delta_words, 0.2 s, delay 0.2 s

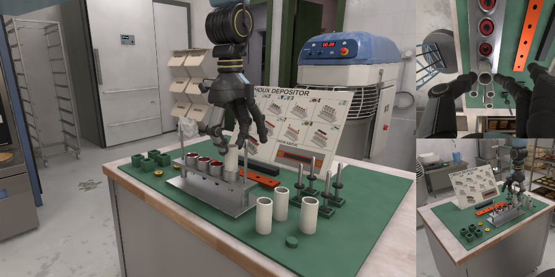R 55 200 629, 2 100 1, 72 -2 69, 35, tips 0 -30 176, 30 96 175, 0 28 178, -30 96 175. Camera 1277, -1 28 96, 100 2 0

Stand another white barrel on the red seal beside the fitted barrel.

R right 30 up 39 near 23 open 8t500495500i500526484m500504500r500524486
